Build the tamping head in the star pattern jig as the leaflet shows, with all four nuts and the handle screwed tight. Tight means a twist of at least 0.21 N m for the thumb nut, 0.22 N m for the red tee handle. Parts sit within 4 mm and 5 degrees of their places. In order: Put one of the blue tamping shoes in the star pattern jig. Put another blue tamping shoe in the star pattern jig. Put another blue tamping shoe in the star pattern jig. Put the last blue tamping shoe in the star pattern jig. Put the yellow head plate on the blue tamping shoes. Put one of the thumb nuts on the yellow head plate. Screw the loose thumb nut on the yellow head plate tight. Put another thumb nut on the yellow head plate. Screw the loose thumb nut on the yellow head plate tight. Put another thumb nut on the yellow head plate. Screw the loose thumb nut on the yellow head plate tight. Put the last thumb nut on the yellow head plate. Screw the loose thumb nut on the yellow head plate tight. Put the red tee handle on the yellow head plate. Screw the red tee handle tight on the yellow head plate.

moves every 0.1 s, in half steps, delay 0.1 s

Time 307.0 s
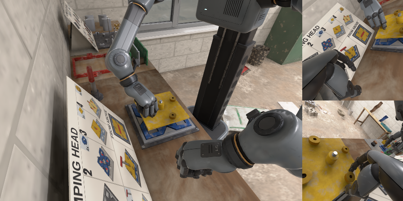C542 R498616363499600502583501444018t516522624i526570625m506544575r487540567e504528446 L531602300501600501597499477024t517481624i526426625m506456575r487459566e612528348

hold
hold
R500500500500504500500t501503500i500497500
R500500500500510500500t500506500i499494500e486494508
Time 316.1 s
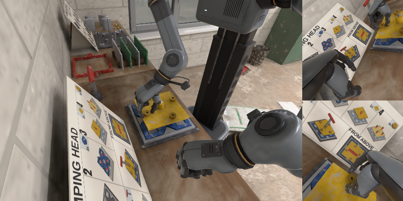C542 R500616363501600500411501454015t516524624i525568625m506545564r486543556e503514446 L531602300501600501597499477024t517481624i526426625m506456575r487459566e613529348

R497500500499402498500t501499500m500500506r500497506
R497500500499402498500m500500506r500498507e472494532
R498502497499404498500i500501500m500500506r500499506
R498502497499404498500m500499505r500500505
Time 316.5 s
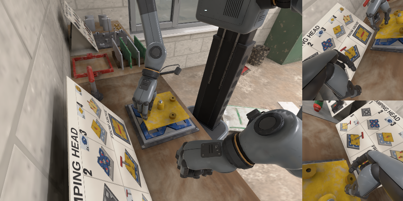C542 R500616363501600501465501406018t516522624i526570625m506545569r487540561e495511455 L531602300501600501597499477024t517481624i526426625m506456575r487459566e612529348

R498500497500402497500m500499504
R499500496500404500500
R501498494499406498500m500500501e517556476 Le500498500
R499500498500418497500
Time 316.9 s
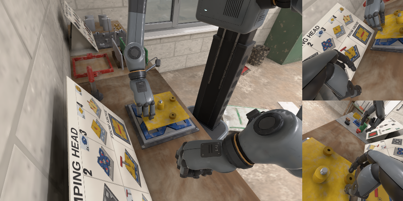C542 R499616363500600501537501407018t517522624i526570625m506544574r487540566e497513452 L531602300501600501597499477024t517481624i526426625m506456575r487459566e612529348

R496502501502432499500
R502500499500440500500
R504498499500462500500
hold
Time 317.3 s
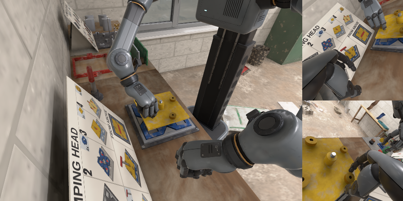C542 R498617363500600501581501441018t517522624i526570625m506544574r487540566e503528447 L531602300501600501597499477024t517481624i526426625m506456575r487459566e612528348

hold
R498500501
Rt500503500i500498500
R500500500500504500500t500505500i499495500
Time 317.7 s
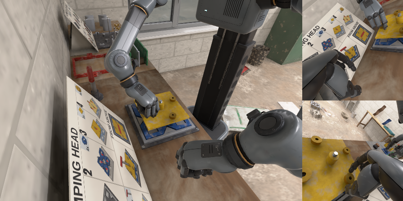C542 R498616363500600501584501446018t517522624i526570625m506544574r487540566e505531446 L531602300501600501597499477024t517481624i526426625m506456575r487459566e612528348

R500500500500508500500t500505500e489494506
R497500500500518500500t500502500i499495500e480488516
R498500501500530500500t500499500i499494500
R498500501500554500500t501506498i500494498
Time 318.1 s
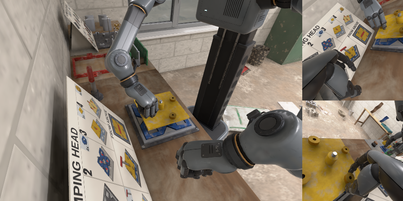C542 R498617362500600502581501442013t517525624i525566625m506544574r487540566e503530448 L531602300501600501597499477024t517481624i526426625m506456575r487459566e612528348

R498500501500578500500t502513497i499488496m500500497r500500497
R500498503498594501500t503520494i499483493
R501498504498602501500i499485494m500500497r500500497
R502496503499604498500t505519495i499484494m500500497r500500497
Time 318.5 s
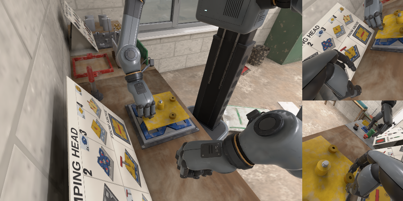C542 R498617363500600502537502407010t515526623i525563624m506544572r487540564e495517454 L531602300501600501597499477024t517481624i526426625m506456575r487459566e612528348

R503496500499606498500m500500497r500500497
R503496500498608501500m500500497e535466467
R503496500500608503500t507519495m500500497r500500497e520508477
R504496502501606502500
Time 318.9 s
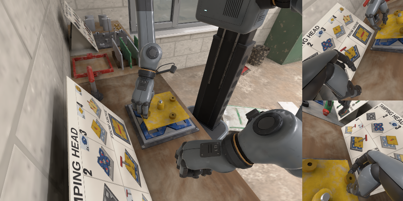C542 R499617363502600500458501409010t513526623i525562624m506544569r487540561e499507451 L530602300501600501597499477024t517481624i526426625m506456575r487459566e612528348

R506496501503608500500i499486495m500500497r500501497
R506496498501606502500
R508496497501606502500e549564459 Le500498500
R508496497501604502500t509519495m500501498r500501499e559572456
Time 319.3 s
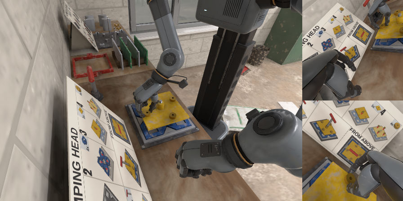C542 R500617363502600499405502468009t513527623i525562624m506544565r487541558e505514444 L530602300501600501597499477024t517481624i526426625m506456575r487459566e612528348

R505498496501598502500
R506498495500580500500
R505498496500542500500
Ri499483493r500501500
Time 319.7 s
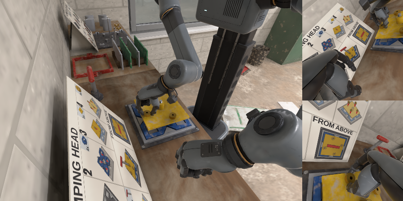C542 R500617363501600499407502537009t514528623i525563625m506545564r487542557e518529436 L531602300501600501597499477024t517481624i526426625m506456575r487459566e612528348

hold
hold
R500500500500500500500
hold
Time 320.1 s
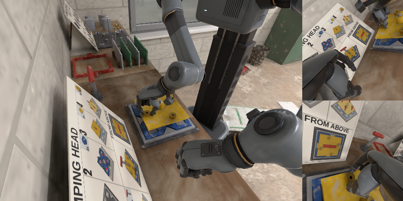C542 R500617363501600499409501542009t515528623i525564625m506545564r486543557e520530436 L531602300501600501597499477024t517481624i526426625m506456575r487459566e612528348

hold
hold
R500500500
hold
hold
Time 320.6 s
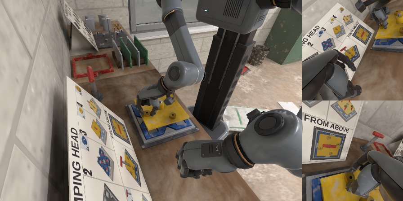C542 R500617363501600499409501542009t516528623i525564624m506545564r486543557e520530436 L531602300501600501597499477024t517481624i526426625m506456575r487459566e612528348

hold
R500500500
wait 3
R500498497500494500500t506515496i499484495
R499496496500482500500t502507498i499493498
R497496492498448501500t500499500i500500499
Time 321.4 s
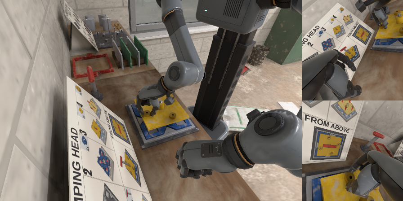C542 R500617363501600499408501540010t516528623i525564625m506545564r486543557e519529436 L531602300501600501597499477024t517481624i526426625m506456575r487459566e612528348

R495498494498414501500i500501500
R495498497499398498500t500499500i500501500e430436543
R497500500500396497500t500499500i500502500
R497500502500394500500t500498500i500503500e443458550
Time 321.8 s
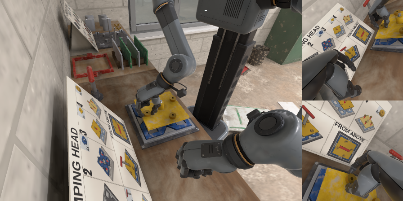C542 R500617362501600499401501485014t516525624i525566625m506545564r486543557e507519442 L531602300501600501597499477024t517481624i526426625m506456575r487459566e612528348

R497500502499394498500
R498500501500394497500e454480552
R497502500500396497500e469488538
R498500497499394498500t500500499
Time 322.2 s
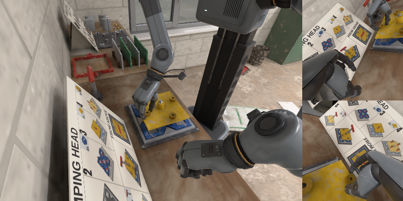C542 R500616363501600501442501419017t516523624i525568625m506545564r486543557e496512453 L531602300501600501597499477024t517481624i526426625m506456575r487459566e612528348

R500500497499394498500m500500502r500499501
R499502498499394498500i500501500m500499504r500499503
R500498497499396498500r500499503e522524470
R502496496500402497500t500500501m500499503r500499503e519556472
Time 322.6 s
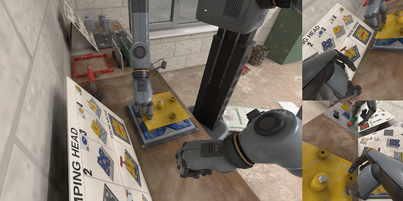C542 R499617363500600501518501402017t516523623i525569625m506545565r487542558e496511454 L531602300501600501597499477024t517481624i526426625m506456575r487459566e612528348

R502502499502408499500m500500503r500499503
R500502503502434499500m500500503r500499503
R502500503502472499500i500501500m500500504r500499504
Rt501500500m500500504r500499504
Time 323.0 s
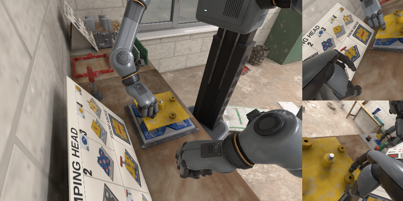C542 R498617363499600501574501433017t516522624i526569625m506544569r487541562e501524448 L531602300501600501597499477024t517481624i526426625m506456575r487459566e612528348

Rm500500504
Rr500500502
hold
hold
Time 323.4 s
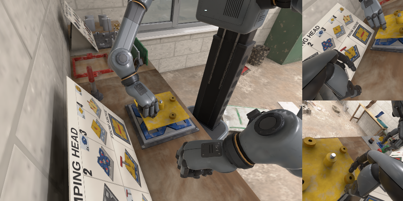C542 R498617363500600502576501435018t517523624i526570625m506544574r487540566e502525447 L531602300501600501597499477024t517481624i526426625m506456575r487459566e612528348

R500500500
hold
hold
R498500501500504500500t500504500i500498500e492504506
R498500501500508500500t500505500i499492500e488498514
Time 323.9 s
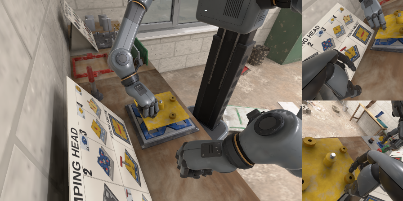C542 R498617363500600502575502434018t517523624i526570625m506544574r487540566e502525447 L531602300501600501597499477024t517481624i526426625m506456575r487459566e612528348

R500500503500518500500t500505500i499491500e481490518
R500500500500532500500t499500500i500496500
R498500501500560500500t501504499i500497499
R498498501500588500500t502512497i499491497m500500498r500500498
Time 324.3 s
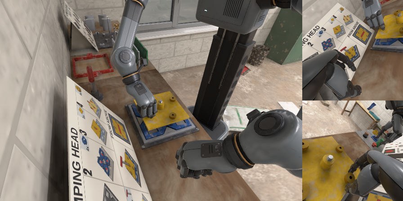C542 R498617363500600502565502424013t516525624i525565625m506544574r487540566e498523451 L531602300501600501597499477024t517481624i526426625m506456575r487459566e612528348

R500498503497598500500t503519495i499486495m500500497r500500497
R501498504497602500500t503518495i499485495
R502496503500602500500t504519495i499485495m500500497r500500497
R503496500500602500500i499484494m500500497r500500497e531470468
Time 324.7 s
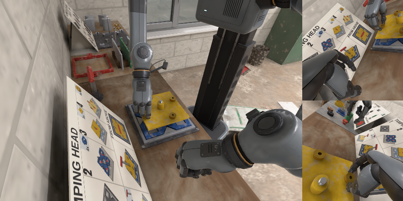C542 R499617363502600501490501401009t515528623i525563624m506544572r487540563e495511455 L530602300501600501597499477024t517481624i526426625m506456575r487459566e612528348

R503496500500602503500m500500497e514512482
R504496502502600503500t506519495m500500497r500500497e514534479
R504498502503600500500 L500500500
R506498501501602502500t507519495m500500497r500501497e548530451
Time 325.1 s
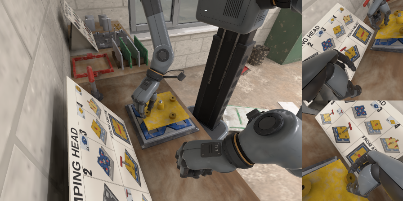C542 R499617363502600500430501429009t513528623i525562624m506544568r487540561e499511451 L531602300501600501597499477024t517481624i526426625m506456575r487459566e612528348

R504496499501602502500
R504498499501602502500m500500497r500501498
R505498496501598502500e572558453
R505496496500592503500
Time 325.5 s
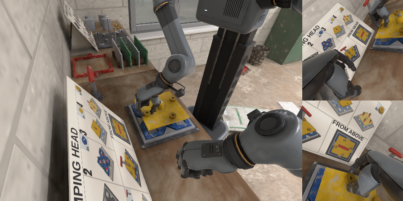C542 R500617363502600499400502507009t514528623i525563624m506544565r487541557e509521441 L531602300501600501597499477024t517481624i526426625m506456575r487459566e612528348

R505498496498560501500t508519495m500501499r500501499
R502498496500524500500 L500500500
hold
hold
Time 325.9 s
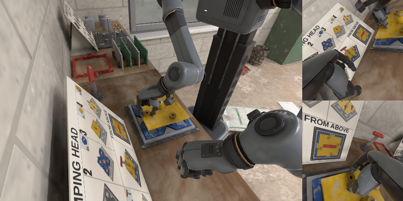C542 R500617363501600499410501543009t515529623i525564624m506545563r486542556e520529436 L531602300501600501597499477024t517481624i526426625m506456575r487459566e612528348

R500500500500500500500
hold
hold
hold
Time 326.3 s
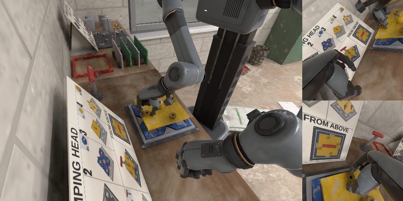C542 R500617363501600499410501543009t516529623i525564624m506545563r486542556e520530436 L531602300501600501597499477024t517481624i526426625m506456575r487459566e612528348

R500500500
hold
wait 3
R500498497500494500500t503510497i499490497
R499498496500482500500t500501500i500499500
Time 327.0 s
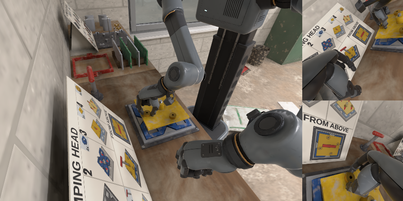C542 R500617363501600499410501543009t516529624i525564624m506545563r486542556e520530436 L531602300501600501597499477024t517481624i526426625m506456575r487459566e612528348

R496496495498450501500t500499500i500501500
R495496497498420501500t500498500i500501500
R496498498499406498500t501498500i500501500e434440539
R497500500500404497500t500499500i500502500
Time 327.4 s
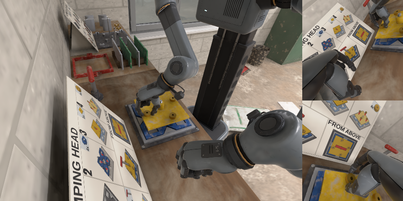C542 R500617362500600499400500508013t516526624i525566625m506545563r486542556e512523440 L531602300501600501597500477024t517481624i526426625m506456575r487459566e612528348

R496500501500404500500t500497500i500503500e449458543
R496502501500404500500i500502500
R497500500500402497500e456474548
R499500498500402497500m500499503r500499503
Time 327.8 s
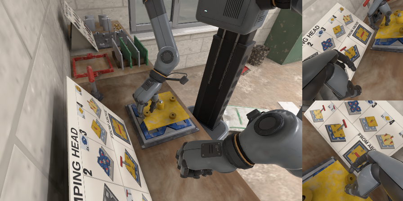C542 R500617363500600500421500439017t516523624i525569625m506545563r486542556e500513449 L531602300501600501597499477024t517481624i526426625m506456575r487459566e612528348

R499500498499402498500i500501500m500499506r500499505
R499502498499404498500m500499507r500499505
R499500498499404498500t501500500m500500506r500499506
R498500497499402498500i500501500m500500505r500499505
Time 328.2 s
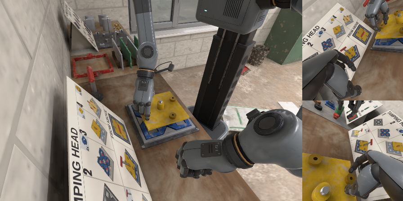C542 R499617363501600501482501402018t516522624i526569625m506544569r487541561e494511456 L531602300501600501597499477024t517481624i526426625m506456575r487459566e612528348

R499498496499402498500m500500504r500499504e520526471
R501496494499406498500e517556476 Le500502500
R500500500502420499500r500500501e517572479
R498502501502432499500r500500501
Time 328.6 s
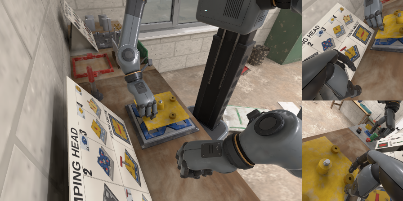C542 R499616363500600501559501419018t517522624i526570625m506543574r487540566e498517451 L531602300501600501597499477024t517481624i526426625m506456575r487459566e613528348

R500502500502440499500
R503500498500460500500
R504498499
hold
